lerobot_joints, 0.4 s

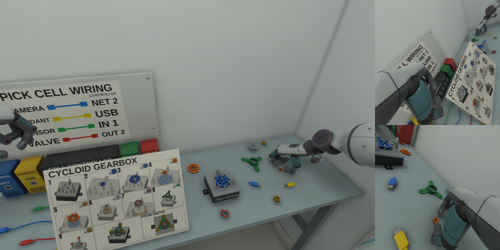R joints 4 89 -27 82 127 -26 -50, 513 -728 872, 0 0 -100, 96 26 0, 14, tips 24 34 133, 26 82 136, 8 54 93. L joints 109 63 -90 111 98 -59 -2, 643 217 1228, 0 0 -100, -65 76 0, 8, tips 24 -38 133, 26 -79 136, 9 -54 93. Torso joints 552. Base. Camera 130 -38 1552, 75 -35 -56, -42 -91 0
{"right_j1.pos": 4.5, "right_j2.pos": 88.8, "right_j3.pos": -27.3, "right_j4.pos": 82.5, "right_j5.pos": 126.5, "right_j6.pos": -25.9, "right_j7.pos": -49.6, "right_grip.pos": 11, "right_thumb_x.pos": 24.1, "right_thumb_y.pos": 34.0, "right_thumb_z.pos": 133.2, "right_index_x.pos": 25.6, "right_index_y.pos": 81.9, "right_index_z.pos": 135.6, "right_middle_x.pos": 8.2, "right_middle_y.pos": 54.1, "right_middle_z.pos": 92.8, "left_j1.pos": 109.1, "left_j2.pos": 63.0, "left_j3.pos": -89.9, "left_j4.pos": 110.7, "left_j5.pos": 97.5, "left_j6.pos": -58.8, "left_j7.pos": -1.8, "left_grip.pos": 7, "left_thumb_x.pos": 23.8, "left_thumb_y.pos": -37.7, "left_thumb_z.pos": 132.9, "left_index_x.pos": 26.1, "left_index_y.pos": -78.7, "left_index_z.pos": 135.8, "left_middle_x.pos": 8.5, "left_middle_y.pos": -54.0, "left_middle_z.pos": 92.6, "t1.pos": 552.4, "forward.pos": 0.0, "left.pos": 0.0, "turn_left.pos": 0.0}

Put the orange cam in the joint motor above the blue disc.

{"right_j1.pos": 4.8, "right_j2.pos": 87.7, "right_j3.pos": -27.2, "right_j4.pos": 81.9, "right_j5.pos": 125.5, "right_j6.pos": -26.3, "right_j7.pos": -49.6, "right_grip.pos": 12, "right_thumb_x.pos": 23.5, "right_thumb_y.pos": 34.4, "right_thumb_z.pos": 133.7, "right_index_x.pos": 24.7, "right_index_y.pos": 82.3, "right_index_z.pos": 135.2, "right_middle_x.pos": 8.1, "right_middle_y.pos": 54.1, "right_middle_z.pos": 93.0, "left_j1.pos": 109.1, "left_j2.pos": 63.0, "left_j3.pos": -89.9, "left_j4.pos": 110.7, "left_j5.pos": 97.5, "left_j6.pos": -58.8, "left_j7.pos": -1.8, "left_grip.pos": 7, "left_thumb_x.pos": 23.8, "left_thumb_y.pos": -37.9, "left_thumb_z.pos": 132.8, "left_index_x.pos": 26.1, "left_index_y.pos": -78.3, "left_index_z.pos": 135.7, "left_middle_x.pos": 8.5, "left_middle_y.pos": -54.6, "left_middle_z.pos": 92.3, "t1.pos": 552.5, "forward.pos": 0.0, "left.pos": 0.0, "turn_left.pos": 0.0}
